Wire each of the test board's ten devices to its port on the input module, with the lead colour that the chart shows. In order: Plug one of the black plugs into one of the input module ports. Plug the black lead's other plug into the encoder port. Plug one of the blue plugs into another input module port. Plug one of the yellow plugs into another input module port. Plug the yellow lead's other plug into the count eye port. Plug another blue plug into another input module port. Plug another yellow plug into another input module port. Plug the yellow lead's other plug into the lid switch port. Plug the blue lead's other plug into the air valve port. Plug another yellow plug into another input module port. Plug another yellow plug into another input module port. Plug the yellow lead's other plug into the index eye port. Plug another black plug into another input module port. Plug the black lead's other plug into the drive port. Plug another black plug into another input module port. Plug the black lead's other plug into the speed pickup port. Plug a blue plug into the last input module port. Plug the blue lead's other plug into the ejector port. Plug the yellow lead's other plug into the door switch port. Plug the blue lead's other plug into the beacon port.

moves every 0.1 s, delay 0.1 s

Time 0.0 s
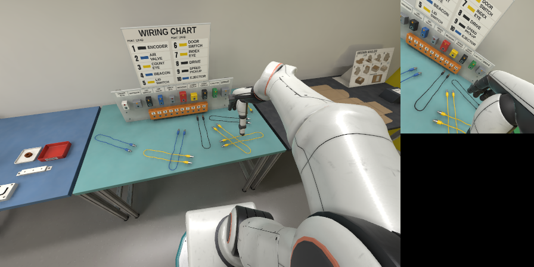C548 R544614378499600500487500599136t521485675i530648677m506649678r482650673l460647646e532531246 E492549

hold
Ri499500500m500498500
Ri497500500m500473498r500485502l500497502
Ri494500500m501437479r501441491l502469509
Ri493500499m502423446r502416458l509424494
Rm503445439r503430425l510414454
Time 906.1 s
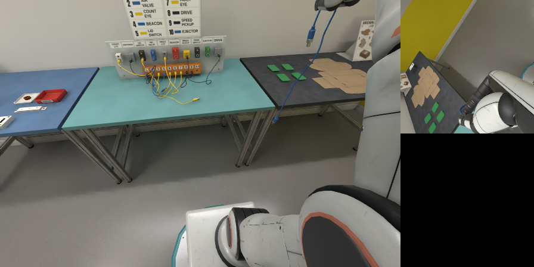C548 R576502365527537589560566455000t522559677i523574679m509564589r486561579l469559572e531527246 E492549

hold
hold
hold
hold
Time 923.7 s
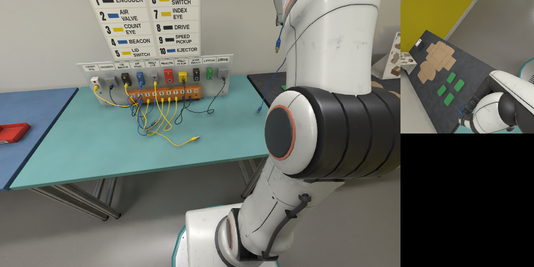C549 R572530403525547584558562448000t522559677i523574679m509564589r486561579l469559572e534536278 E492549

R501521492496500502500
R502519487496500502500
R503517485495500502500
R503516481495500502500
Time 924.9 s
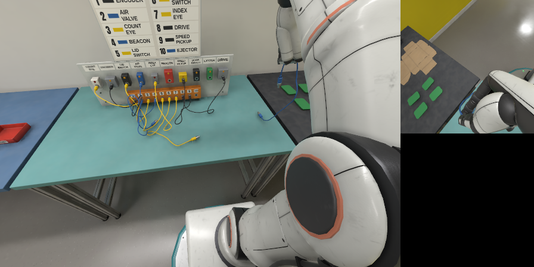C549 R575553383521563575554556438000t522559677i523574679m509564589r486561579l469559572e534536259 E492549

hold
R500500500499500500500
hold
hold
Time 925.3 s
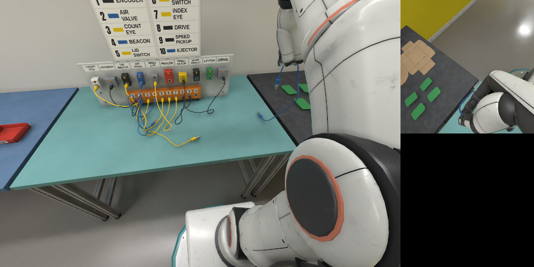C549 R575553383521564574554556437000t522559677i523574679m509564589r486561579l469559572e534536260 E492549

R500499499
hold
hold
hold
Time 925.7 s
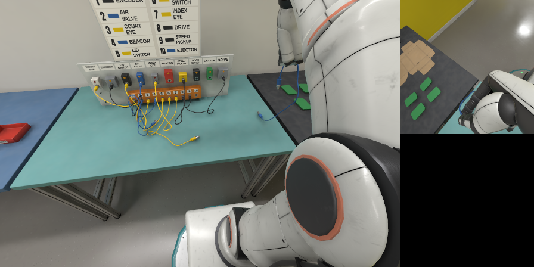C549 R575553383521564574554556437000t522559677i523574679m509564589r486561579l469559572e534536260 E492549

hold
hold
hold
hold
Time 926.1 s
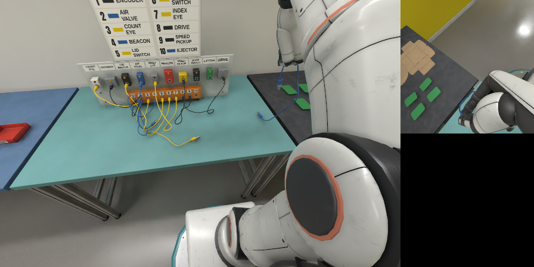C549 R575553383521564574554555437000t522559677i523574679m509564589r486561579l469559572e534536260 E492549

hold
hold
hold
hold
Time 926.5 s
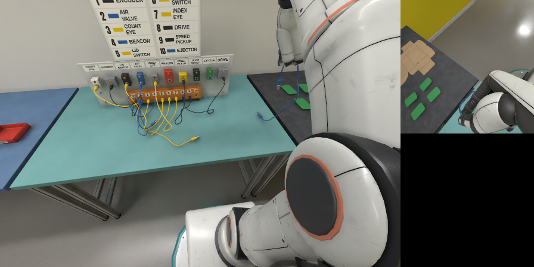C549 R575553383521564574554556437000t522559677i523574679m509564589r486561579l469559572e534536260 E492549

hold
hold
hold
hold
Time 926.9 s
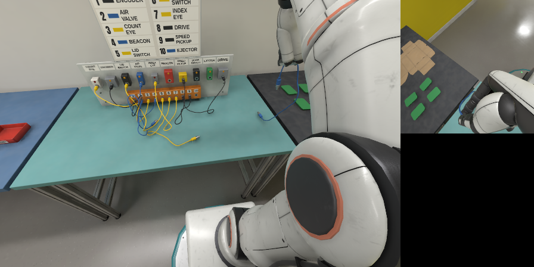C549 R575553383521564574554555437000t522559677i523574679m509564589r486561579l469559572e534536260 E492549

hold
hold
hold
hold
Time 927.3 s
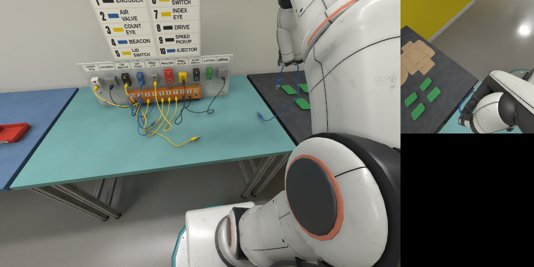C549 R575553383521564574554556437000t522559677i523574679m509564589r486561579l469559572e534536260 E492549

hold
hold
hold
hold
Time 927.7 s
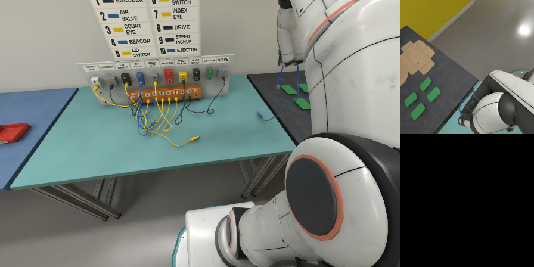C549 R575553383521564574554556437000t522558677i523574679m509564589r486561579l469559572e534536260 E492549

hold
hold
hold
hold
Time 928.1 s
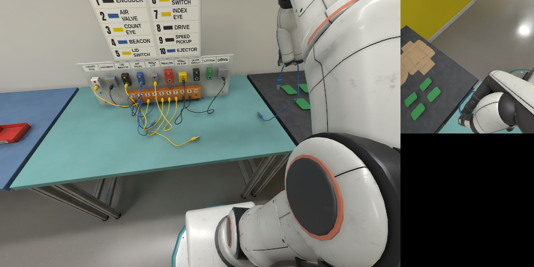C549 R575553383521564574554556437000t522558677i523574679m509564589r486561579l469559572e534536260 E492549

hold
hold
hold
hold
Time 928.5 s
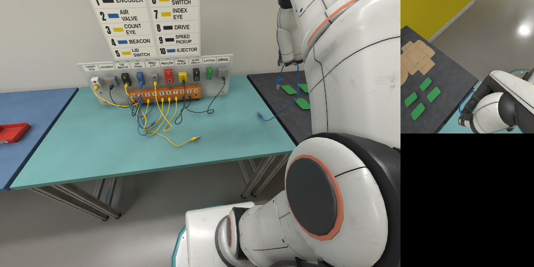C549 R575553383521564574554555437000t522558677i523574679m509564589r486561579l469559572e534536260 E492549

hold
hold
hold
hold
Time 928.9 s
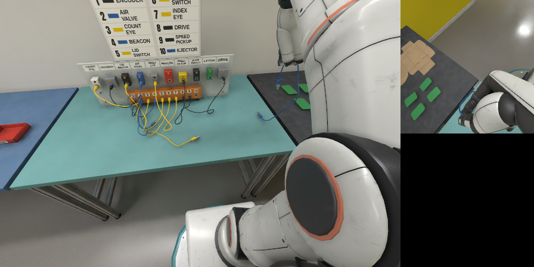C549 R575553383521564574554556437000t522558677i523574679m509564589r486561579l469559572e534536260 E492549

hold
R500500499
R500504496499501500500
R499508492498501501500
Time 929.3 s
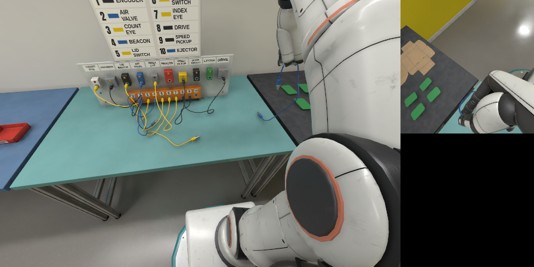C549 R575554382521564574554555437000t522558677i523574679m509564589r486561579l469559572e534536260 E492549

R499512488497500502500
R499514484496500502500
R499515483495501502500
R499515484495501502500
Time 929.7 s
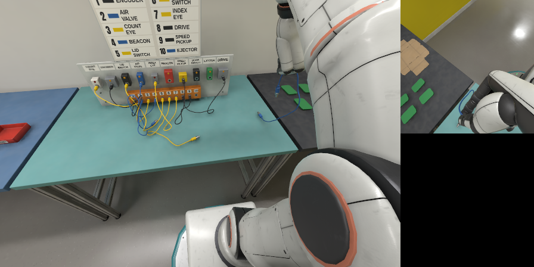C549 R575560376520568570552553433000t522558677i523574679m509564589r486561579l469559572e534536255 E492549

R499515484495501502500
R498515483495501502500
R499516484495500502500
R499517484495500502500
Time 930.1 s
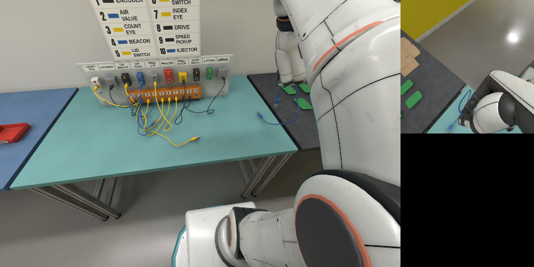C549 R574567369519573566550550430000t522558677i523574679m509564589r486561579l469559572e534537252 E492549

R499517484495501502500
R498515484495501502500
R494516486495500502500
R490516489495500501500
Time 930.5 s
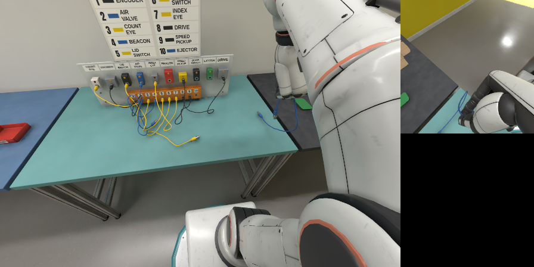C548 R574575358517578560548547426000t522558677i523574679m509564589r486561579l469559572e534538244 E492549

R486516492495500501500
R484516496496499501500
R483515498496499501500
R483514498496499502500
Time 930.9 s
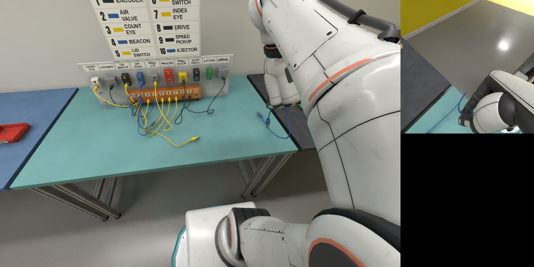C548 R567583355516582556548542423000t522558677i523574679m509564589r486561579l469559572e536538243 E492549

R483514499496498502500
R483514499496498502500
R482514499496499502500
R482513500497499501500
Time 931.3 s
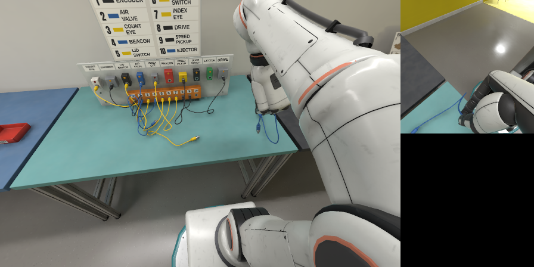C548 R559589354514585551549539422000t522558677i523574679m509564589r486561579l469559572e537537244 E492549

R482512504497498501500
R484510509
R486509514498499501500
R487508518
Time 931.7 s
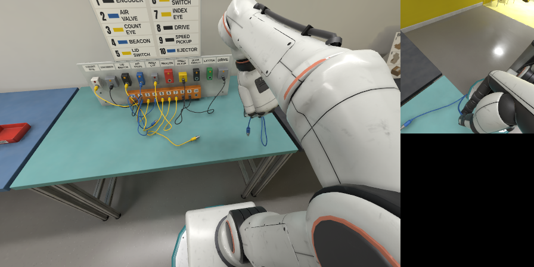C548 R552594358513587548550536421000t522558677i523574679m509564589r486561579l469559572e538536250 E492549

R488508521
R490508521500499501500
R491508520
R491508519500499501500
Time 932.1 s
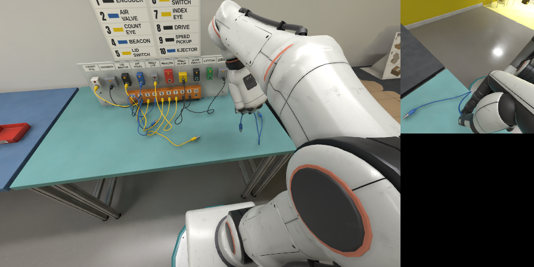C549 R545598370512588547551535422000t522558677i523574679m509564589r486561579l469559572e535536263 E492549

R489507519
R488506519
R488505518500498500500
R489505518
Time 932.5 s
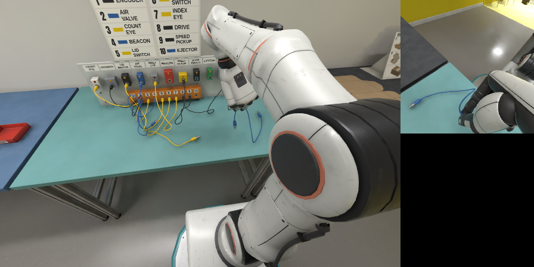C549 R539601378511588546552534422000t522558677i523574679m509564589r486561579l469559572e533536272 E492549

R490506518
R490507519501499501500
R490507519
R490507519500499501500
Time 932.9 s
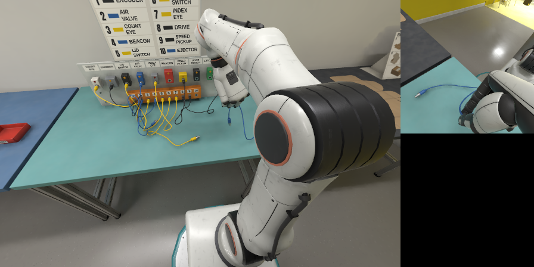C549 R534605387510588546552535422000t522558677i523574679m509564589r486561579l469559572e531537281 E492549

R490509517
R492513515
R495516510
R498518504
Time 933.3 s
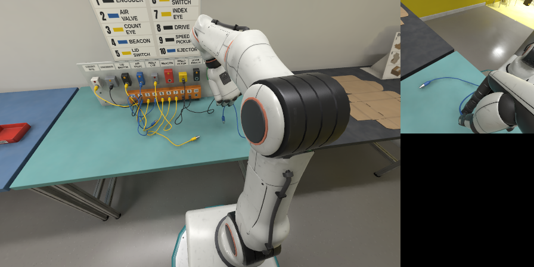C549 R531611394510589545553534422000t522558677i523574679m509564589r486561579l469559572e529539289 E492549

R501519495500500501500
R503519487499501501500
R505517483499502502500
R505515482500502502500
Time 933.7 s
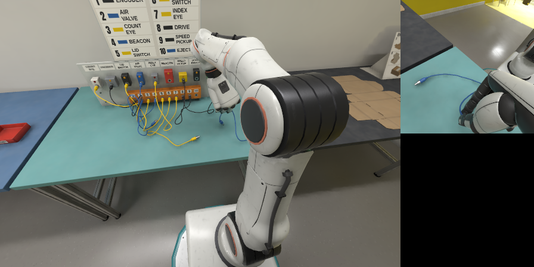C549 R531619390509589544551534421000t522558677i523574679m509564589r486561579l469559572e529538286 E492549

R504515482499502502500
R503515483498503502500
R505515483498503502500
R505515482499503502500
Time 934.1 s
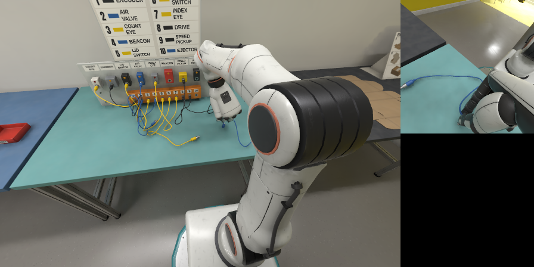C549 R533626382509590543547534418000t522558677i523574679m509564589r486561579l469559572e531537282 E492549

R505514481499502501500
R505512480498502501500
R506513480498503502500
R505514481498503502500
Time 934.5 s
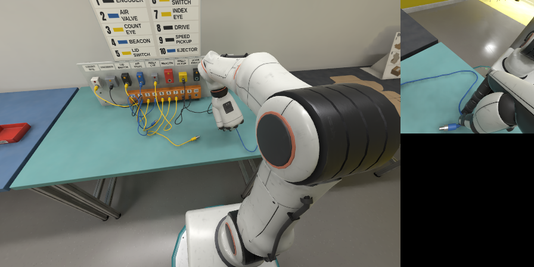C549 R535632375508591541544534417000t522558677i523574679m509564589r486561579l469559572e532536278 E492549

R504510485499502501500
R502506490499502501500
R501503495
hold
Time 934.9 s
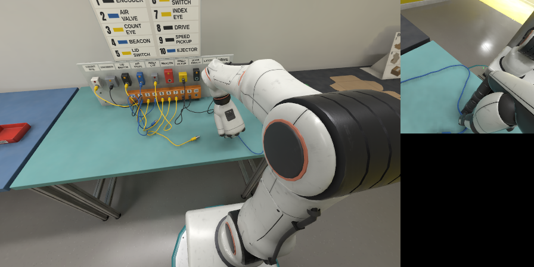C549 R536636369508591540540534415000t522558677i523574679m509564589r486561579l469559572e533536274 E492549

hold
hold
hold
hold
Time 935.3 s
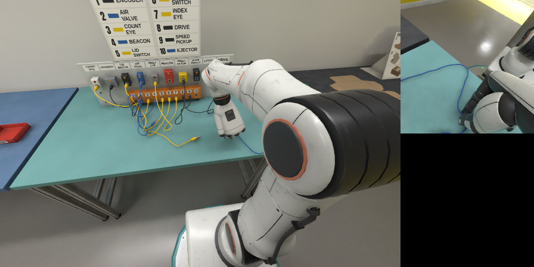C549 R536636369508591540540534415000t522558677i523574679m509564589r486561579l469559572e533536274 E492549

hold
hold
hold
hold
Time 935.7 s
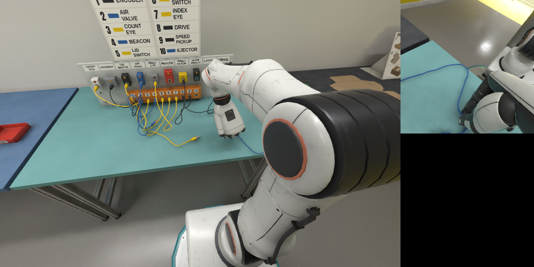C549 R536636369508591540540533415000t522558677i523574679m509564589r486561579l469559572e533536274 E492549

hold
hold
hold
hold
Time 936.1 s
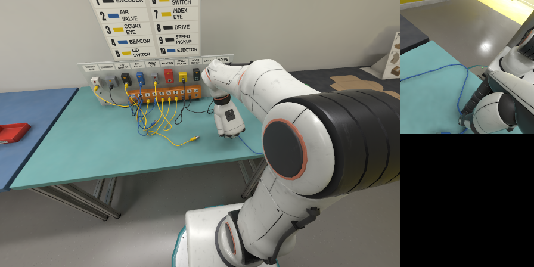C549 R536636369508591540540533415000t522558677i523574679m509564589r486561579l469559572e533536274 E492549

hold
hold
hold
hold
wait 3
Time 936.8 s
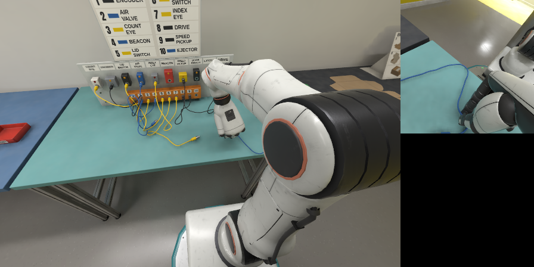C549 R536636369508591540540533415000t522558677i523574679m509564589r486561579l469559572e533536274 E492549

hold
hold
hold
hold
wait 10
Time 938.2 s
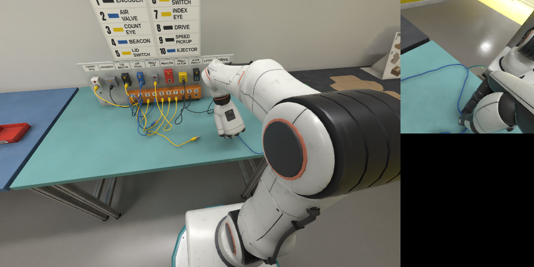C549 R536636369508591540540533415000t522558677i523574679m509564589r486561579l469559572e533536274 E492549

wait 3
R500501500t502526490i505474489m500500501l500500501
R500503500t501514494i502487494m500499505r500498503l501500503
R500503500t500496498i499506500m500499511r500497509l502496506
R500502500t499487500i498514501m500499509l501497510
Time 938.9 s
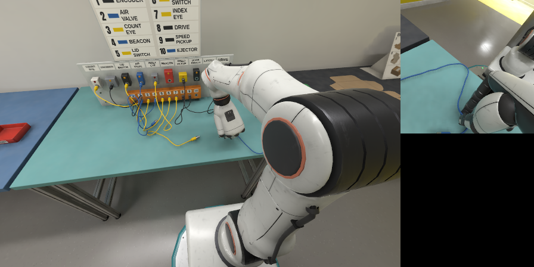C549 R536638370508591540540533415000t522558676i523575678m509563595r486559583l470558575e533536275 E492549

Rt500487500i498516501l501498508
R500499499i499509500m500500503r500500503
Rt500497500i500502499m500500503r500500503l500500503
Rt500500501i500499499m500500503r500500503
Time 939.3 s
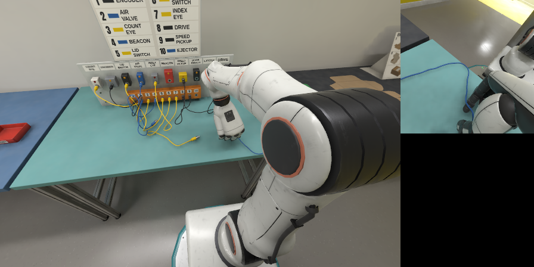C549 R536638369508591540540533415008t521546676i522588679m509563601r486558589l470556583e533536275 E492549

Rt500501500m500500503r500500503
Rt500501500r500499502
R500498499m500499502r500499502
R500490499
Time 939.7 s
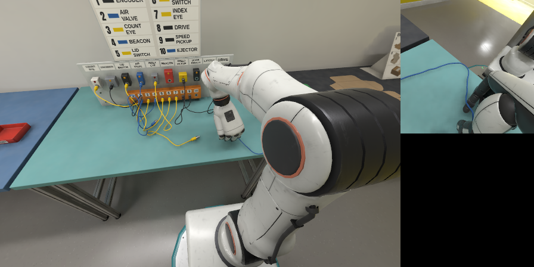C549 R536637369508591540540533415007t521546677i522587678m509562605r486557593l470556585e533536275 E492549

R500481500500499499500
R499480505498496496500
R497485511495493493500
R497492515494491491500
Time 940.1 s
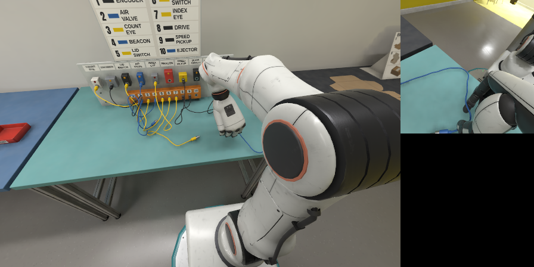C548 R537630369511592537546528416007t521546677i522587678m509562605r486557594l470556585e533536274 E492549

R498497515494490491500
R499498514494490490500
R498497514495490490500
R498497514495491490500
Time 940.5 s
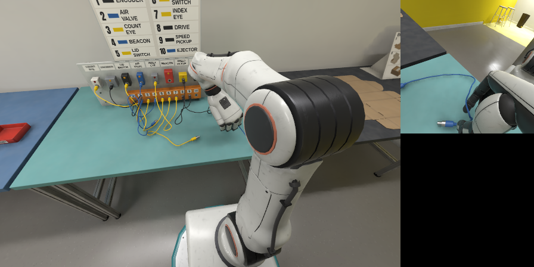C549 R535628377519593531562513423007t521546677i522587678m509562605r486557594l470556585e528538286 E492549

R499497513495491491500
R499498510496492492500
R499498506497495494500
R500498503499498497500
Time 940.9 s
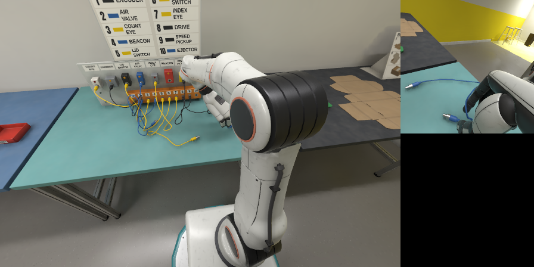C549 R534627381526593527571500430007t521546677i522587678m509562605r486557594l470556585e525540291 E492549

hold
hold
hold
hold
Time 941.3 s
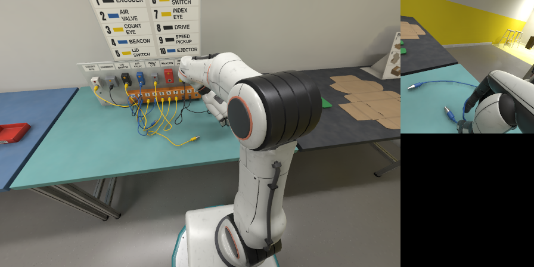C549 R534627382527593527571500430007t521546677i522587678m509562605r486557594l470556585e525540292 E492549

hold
R501499499
hold
hold
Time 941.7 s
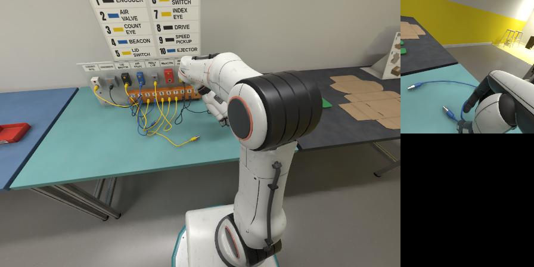C549 R534627382527593527571500430007t521546677i522587678m509562605r486557594l470556585e525540292 E492549

R501500499
hold
hold
hold
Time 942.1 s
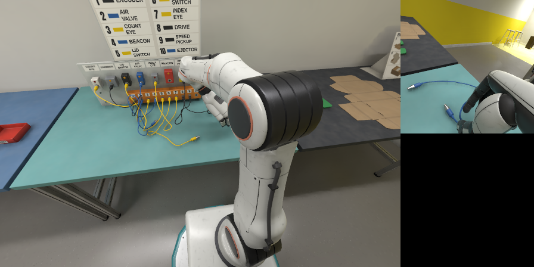C549 R535627382527593527571500430007t521546677i522587678m509562605r486557594l470556585e525540292 E492549

hold
hold
Rt500494501i499509502
Rt499475504i498526504
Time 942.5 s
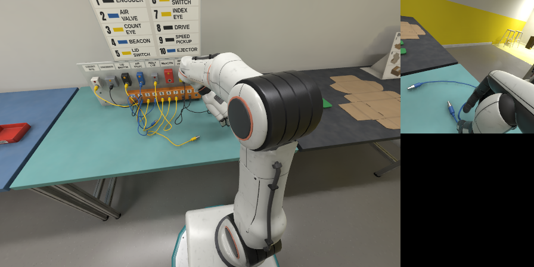C549 R535627382527593527571500430009t521545677i522589678m509562605r486557594l470556585e525540292 E492549

Rt500459503i498548501
Rt500448497i499549496
Rt501463495i501534494
Rt501479495
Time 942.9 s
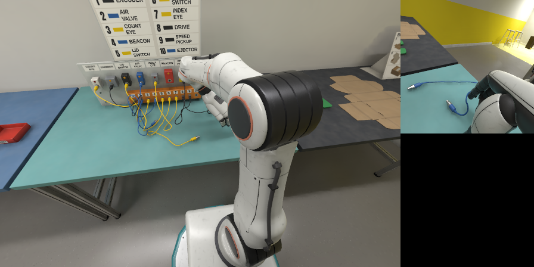C549 R535627382527593527571500430090t521492677i520644677m509562605r486557594l470556585e525540292 E492549

hold
Rt500497499
hold
hold
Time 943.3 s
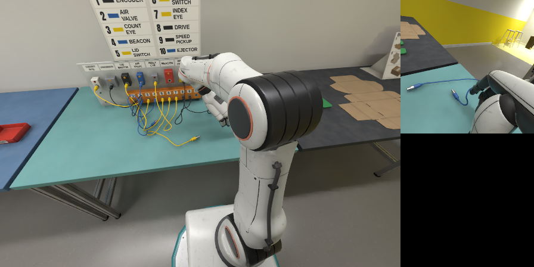C549 R535627382527593527571500430100t522484675i521649676m509562605r486557594l470556585e525540292 E492549

hold
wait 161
R505497498500503500500t500511502i500489502
R510494497500507500500t500516502i500483502
R515493497500512501500t500516501i500483501
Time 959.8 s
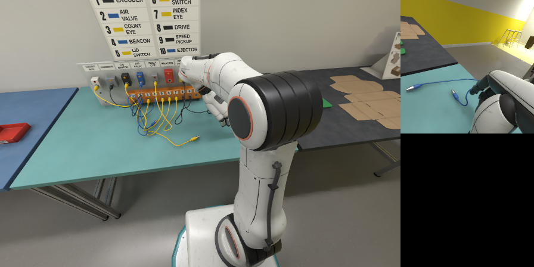C549 R536626381528592526569500428090t522490676i521641678m509562605r486557594l470556585e525540292 E492549

R518492496500515501500t500511500i500488500
R519493496500516500500t500511500i500488500
R518495496500515499500t500513500i500487500
R519499496500516499500t500512500i500488499
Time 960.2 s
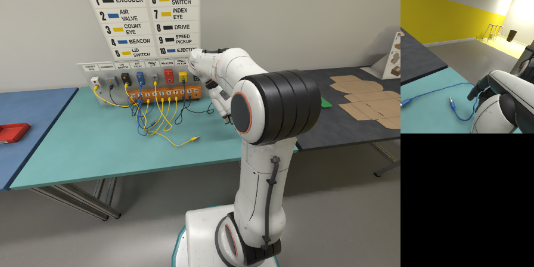C549 R543623379532593520551501414064t522507677i521622678m509562605r486557594l470556585e527542296 E492549

R520504496500516500500t500510500i500488491
R520508496500515500500t500508496i501488483
R520509496500515500500t500509490i502488481
R520509497500516500500t501510482i502490488
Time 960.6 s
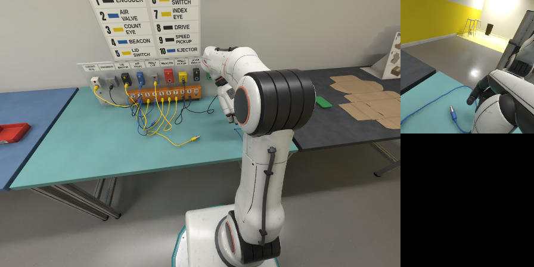C549 R552626377536593512529501404041t522521675i522604664m509562605r486557594l470556585e530544302 E492549

R519510498500515500500t500506486i502490495
R515515498500512500500t500504491i501494499
R509519497500508500500t501507494i501495500
R504516498500504500500t502511496i500497500
